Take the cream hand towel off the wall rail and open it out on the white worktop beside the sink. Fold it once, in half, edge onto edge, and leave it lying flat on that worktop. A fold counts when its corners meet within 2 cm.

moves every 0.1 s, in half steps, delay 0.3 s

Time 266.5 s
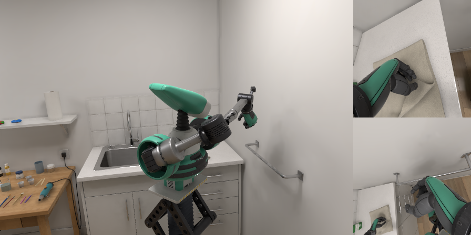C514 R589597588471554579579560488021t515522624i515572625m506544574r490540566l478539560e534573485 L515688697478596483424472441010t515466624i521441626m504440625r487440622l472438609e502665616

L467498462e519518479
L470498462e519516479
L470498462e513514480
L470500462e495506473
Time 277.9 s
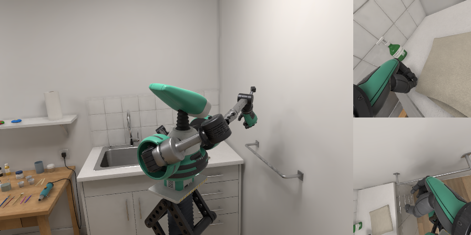C514 R589597588471554579579560488021t515522624i515572625m506544574r490540566l478539560e534573485 L478683739505599512462513408000t514459624i522449626m504451625r487449622l473447610e494642634

hold
L500500500t502484493i498511496m500506498r500504500l500505500
Lt504470484i497519491m500510495
Lt506464478i497523488m501512493
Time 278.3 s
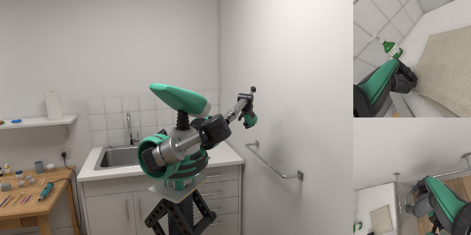C514 R590597588471554579579560488021t515522624i515572625m506544574r490540566l478539560e534573485 L479688737505599512462514408000t515459624i522449625m504450625r487449622l473447610e494647631

L500504500m502510494
L500508500t507468481
L500510500t507469481
L500510500
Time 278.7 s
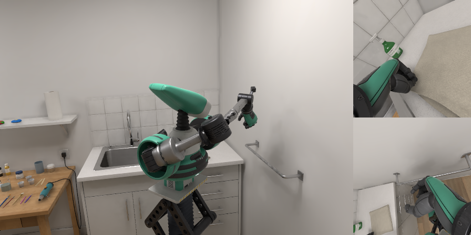C514 R590597588471554579579560488021t515522624i515572625m506544574r490540566l478539560e534573485 L479688737506599512462514408000t513453621i522450625m502453624r487453622l472451610e494647631

L500510500
L500498500
L500498500
hold
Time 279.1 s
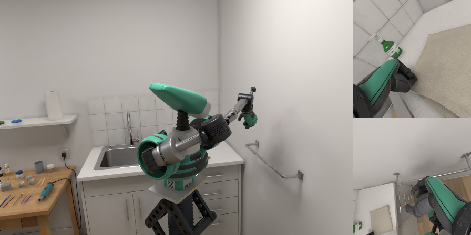C514 R590597588471554579579560488021t515522624i515572625m506544574r490540566l478539560e534573485 L479690737506599513462514408000t513452621i522450625m503453624r487453622l472452610e495647631

hold
hold
hold
L500488500
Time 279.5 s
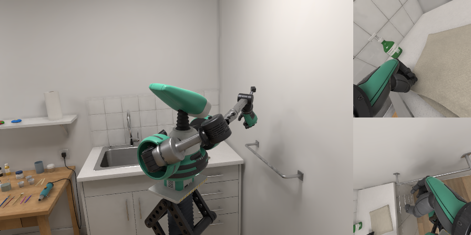C514 R590597588471554579579560488021t515522624i515572625m506544574r490540566l478539560e534573485 L479690737506599512462513408000t513452621i522450625m503453624r487453622l472452610e495647631

L500470500
L499446504
L497426506
L495414512
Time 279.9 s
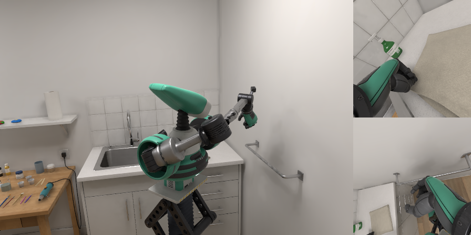C514 R590597588471554579579560488021t515522624i515572625m506544574r490540566l478539560e534573485 L479689737506599512462513408000t513452621i522450625m503453624r487453622l472452610e494647631

L493420513
L496450510i497521489m502508495r500496500l500496500
hold
Lt506476487i498517491m502506496
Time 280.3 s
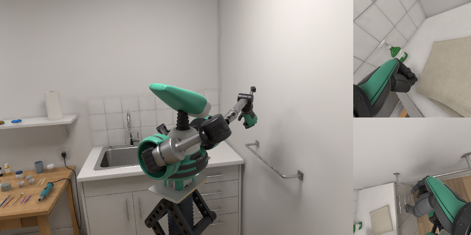C514 R590597588471554579579560488021t515522624i515572625m506544574r490540566l478539560e534573485 L479677737505599512462514408000t513452621i522450625m503453624r487453622l472452610e492642632

Lt504485492i499512495m502504498
Lt503492496i500508497m502502499
L498496496t501496497i499506498m501501499r500499500l500498500
L498490487t499509500i498494501m499490501r500490501l498491501
